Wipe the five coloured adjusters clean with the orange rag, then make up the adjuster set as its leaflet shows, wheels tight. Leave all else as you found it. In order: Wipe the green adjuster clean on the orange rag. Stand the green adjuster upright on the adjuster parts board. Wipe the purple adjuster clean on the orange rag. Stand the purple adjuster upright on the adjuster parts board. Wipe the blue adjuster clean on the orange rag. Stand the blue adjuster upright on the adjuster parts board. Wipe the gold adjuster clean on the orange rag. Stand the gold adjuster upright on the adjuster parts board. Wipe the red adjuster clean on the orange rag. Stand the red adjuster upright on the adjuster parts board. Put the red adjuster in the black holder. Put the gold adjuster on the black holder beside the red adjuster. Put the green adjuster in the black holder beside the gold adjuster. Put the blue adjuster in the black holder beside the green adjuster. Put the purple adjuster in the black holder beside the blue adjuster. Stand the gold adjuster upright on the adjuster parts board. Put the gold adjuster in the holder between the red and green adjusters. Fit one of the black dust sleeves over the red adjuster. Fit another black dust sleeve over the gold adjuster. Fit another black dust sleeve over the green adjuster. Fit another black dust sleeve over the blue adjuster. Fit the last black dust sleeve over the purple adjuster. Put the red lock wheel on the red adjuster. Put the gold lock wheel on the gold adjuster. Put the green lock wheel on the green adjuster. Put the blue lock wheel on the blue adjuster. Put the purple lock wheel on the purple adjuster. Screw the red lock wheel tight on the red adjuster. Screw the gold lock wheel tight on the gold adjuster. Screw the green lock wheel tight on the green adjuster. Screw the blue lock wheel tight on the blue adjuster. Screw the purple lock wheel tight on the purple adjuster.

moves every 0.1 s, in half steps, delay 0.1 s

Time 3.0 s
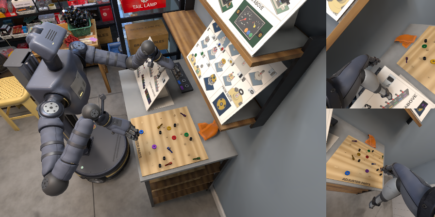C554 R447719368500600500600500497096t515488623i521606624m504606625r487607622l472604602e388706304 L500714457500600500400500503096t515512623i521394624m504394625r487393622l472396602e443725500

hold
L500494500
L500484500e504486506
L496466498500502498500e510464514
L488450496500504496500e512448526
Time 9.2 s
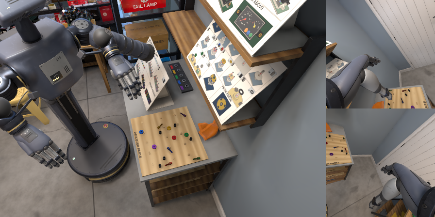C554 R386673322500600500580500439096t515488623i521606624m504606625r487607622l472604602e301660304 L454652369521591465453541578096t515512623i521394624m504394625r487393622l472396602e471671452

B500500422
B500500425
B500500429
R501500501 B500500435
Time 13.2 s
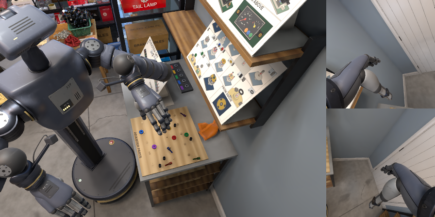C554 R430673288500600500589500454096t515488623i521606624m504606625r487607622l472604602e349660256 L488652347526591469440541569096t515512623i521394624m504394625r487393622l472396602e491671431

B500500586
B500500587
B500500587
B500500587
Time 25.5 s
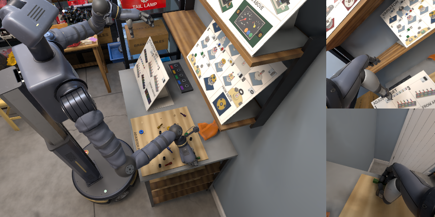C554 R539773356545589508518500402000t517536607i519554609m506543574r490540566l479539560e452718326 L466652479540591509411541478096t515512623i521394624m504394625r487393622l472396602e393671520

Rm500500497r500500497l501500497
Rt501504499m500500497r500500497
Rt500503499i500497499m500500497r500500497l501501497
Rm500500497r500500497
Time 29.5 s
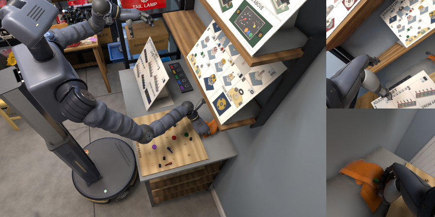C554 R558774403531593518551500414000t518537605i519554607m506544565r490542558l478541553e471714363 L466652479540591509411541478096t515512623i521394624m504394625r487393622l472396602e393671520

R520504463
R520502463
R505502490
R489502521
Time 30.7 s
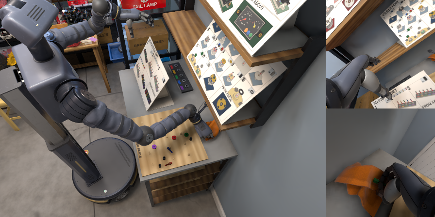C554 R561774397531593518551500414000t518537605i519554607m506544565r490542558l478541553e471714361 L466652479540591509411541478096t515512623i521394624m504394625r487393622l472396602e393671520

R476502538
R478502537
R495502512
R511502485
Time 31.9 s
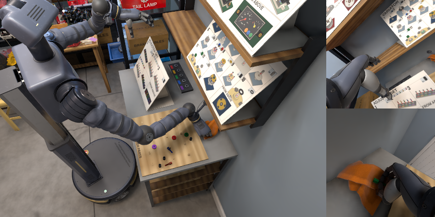C554 R560774399531593518551500414000t518537605i519554607m506544565r490542558l478541553e471713361 L466652479540591509411541478096t515512623i521394624m504394625r487393622l472396602e393671520

R500506500
R485504525
R478504539
R482504531
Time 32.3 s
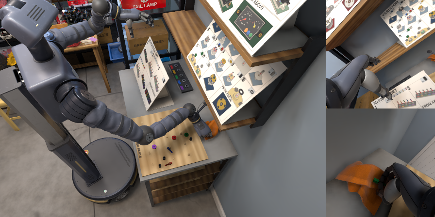C554 R559774401531593518550500414000t518537605i519554607m506544565r490542558l478541553e471714363 L466652479540591509411541478096t515512623i521394624m504394625r487393622l472396602e393671520

R498504502
R515504477
R524504462
R520506471
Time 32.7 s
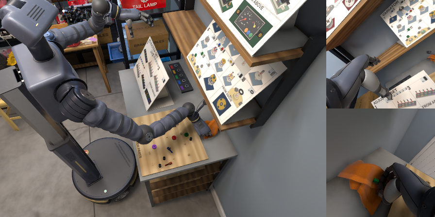C554 R561774399531593518551500414000t518537605i519554607m506544565r490542558l478541553e471714362 L466652479540591509411541478096t515512623i521394624m504394625r487393622l472396602e393671520

R502506498
R485504525
R478506539
R484504531
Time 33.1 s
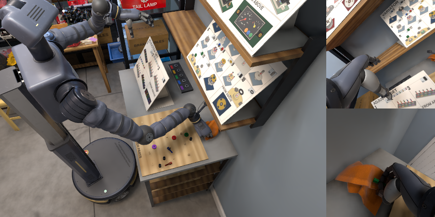C554 R559774401531593518550500414000t518537605i519554607m506544565r490542558l478541553e471714363 L466652479540591509411541478096t515512623i521394624m504394625r487393622l472396602e393671520

R500504500
R515504475e509492485
R524504462e513490481
R518504469
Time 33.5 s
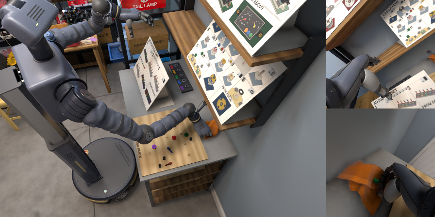C554 R562774398531593518551500414000t518537605i519554607m506544565r490542558l478541553e472713361 L466652479540591509411541478096t515512623i521394624m504394625r487393622l472396602e393671520

R500504498
R485506525
R476506540
R482504531
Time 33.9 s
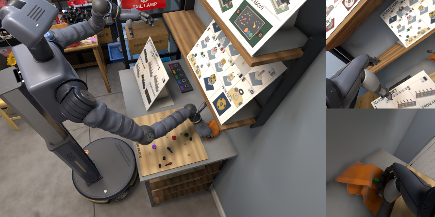C554 R560774400531593518550500414000t518537605i519554607m506544565r490542558l478541553e472713363 L466652479540591509411541478096t515512623i521394624m504394625r487393622l472396602e393671520

R498506502
R514504473
R522504461
R518506471
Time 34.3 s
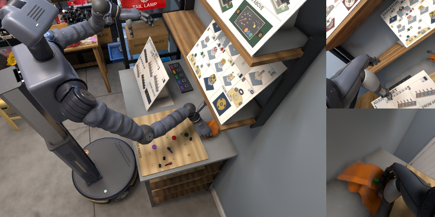C554 R562774398531593518551500414000t518537605i519554607m506544565r490542558l478541553e472713361 L466652479540591509411541478096t515512623i521394624m504394625r487393622l472396602e393671520

R500504500
R485504525
R478506539
R484506531
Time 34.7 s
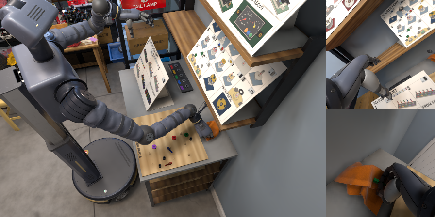C554 R560774400531593518550500414000t518537605i519554607m506544565r490542558l478541553e471714363 L466652479540591509411541478096t515512623i521394624m504394625r487393622l472396602e393671520

R500506502
R514504473
R524504462
R518506469
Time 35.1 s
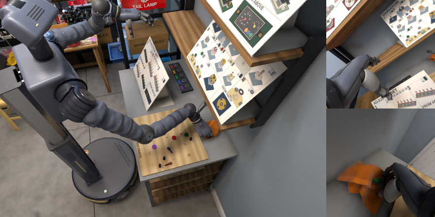C554 R562774397531593518551500414000t518537605i519554607m506544565r490542558l478541553e472713362 L466652479540591509411541478096t515512623i521394624m504394625r487393622l472396602e393671520

R500504500
R483504525e498500508
R478504539
R484504529
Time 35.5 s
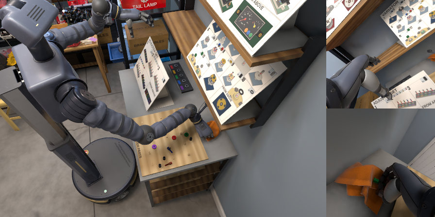C554 R561774400531593518550500414000t518537605i519554607m506544565r490542558l478541553e472713363 L466652479540591509411541478096t515512623i521394624m504394625r487393622l472396602e393671520

R500506502
R517506475
R524504460
R518506469
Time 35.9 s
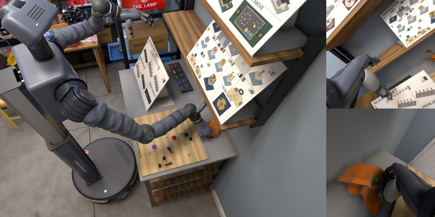C554 R563774397531593518551500414000t518537605i519554607m506544565r490542558l478541553e473712362 L466652479540591509411541478096t515512623i521394624m504394625r487393622l472396602e393671520

R500506498
R483504525
R476506538
R482506529
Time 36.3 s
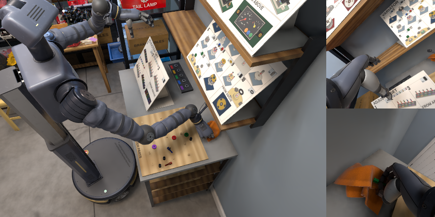C554 R561774399531593518550500414000t518537605i519554607m506544565r490542558l478541553e472713363 L466652479540591509411541478096t515512623i521394624m504394625r487393622l472396602e393671520

R500506500
R515506475
R524506462
R518506471
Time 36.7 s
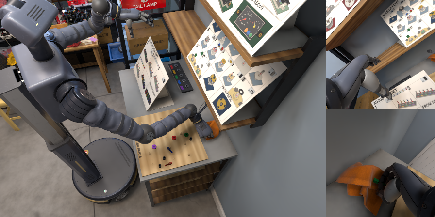C554 R563774397531593518551500414000t518537605i519553607m506544565r490542558l478541553e473712362 L466652479540591509411541478096t515512623i521394624m504394625r487393622l472396602e393671520

R500504498
R485504525
R478506537
R482506529
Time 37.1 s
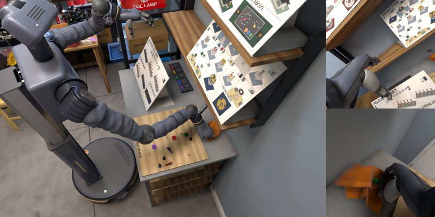C554 R562774399531593518551500414000t518537605i519554607m506544565r490542558l478541553e472713363 L466652479540591509411541478096t515512623i521394624m504394625r487393622l472396602e393671520

R498506502
R511506481
R511506483
R504506492
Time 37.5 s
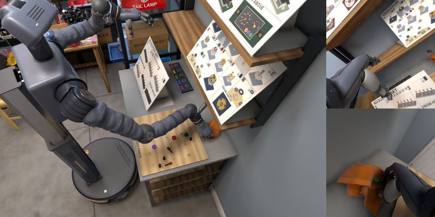C554 R563774398531593518551500414000t518537605i519554607m506544565r490542558l478541553e472713363 L466652479540591509411541478096t515512623i521394624m504394625r487393622l472396602e393671520

hold
hold
R500506500
hold
R500504500
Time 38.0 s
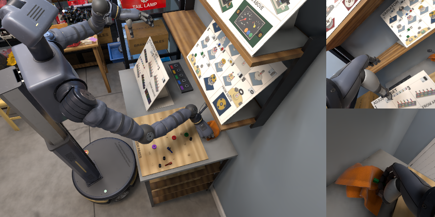C554 R563774398531593518551500414000t518537605i519554607m506544565r490542558l478541553e472713362 L466652479540591509411541478096t515512623i521394624m504394625r487393622l472396602e393671520

R500500500
R498490500
R496474498500496502500e505498478
R491460491500488502500e501498454
R485448479498480502500e496500430
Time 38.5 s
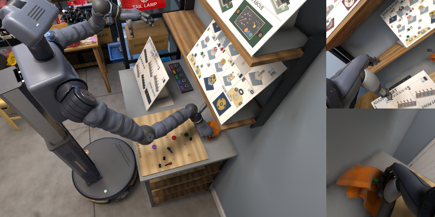C554 R562771397530594519552500415000t518537605i519554608m506544565r490542558l478541553e472712357 L467652479539591509411541478096t515512623i521394624m504394625r487393622l472396602e393671520

R474452464496466504500
R463462450496450506500
R454478439494438506500
R450492435492432506500
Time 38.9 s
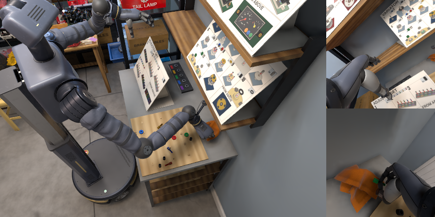C554 R556762389521595523574500433000t518537605i519554608m506544565r490542558l478541553e468711333 L466652479540591509411541478096t515512623i521394624m504394625r487393622l472396602e393671520

R448504437492432504500e476440371
R452512441492436504500e481430389
R459522450494446502500e485438419
R467528460496458502500
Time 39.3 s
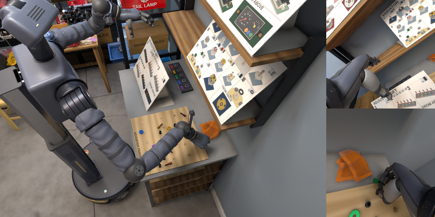C554 R545763376506597523597500474000t518537605i519554608m506544565r490542558l478541553e464698310 L466652479540591509411541478096t515512623i521394624m504394625r487393622l472396602e393671520

R478526471496474502500
R489518483498486500500
R494510492500494500500
R498504496
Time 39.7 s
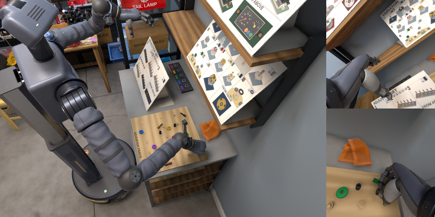C554 R540768371502598522600500492000t518537605i519554608m506544565r490542558l478541553e463694306 L466652479540591509411541478096t515512623i521394624m504394625r487393622l472396602e393671520

hold
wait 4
R500500502
hold
hold
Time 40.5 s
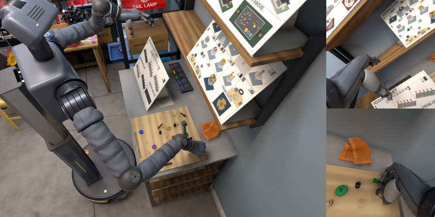C554 R540768370502597522600500492000t518537605i519554608m506544565r490542558l478541553e463694306 L466652479540591509411541478096t515512623i521394624m504394625r487393622l472396602e393671520

hold
R498506500
R498512500
R498520500
R500522500
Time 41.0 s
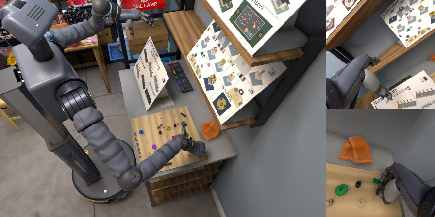C554 R540771370502597522600500492000t518537605i519554608m506544565r490542558l478541553e462696307 L466652479540591509411541478096t515512623i521394624m504394625r487393622l472396602e393671520

R500518500
R500508500
R500504500
Rt500502500i501496498m500500499r500501499
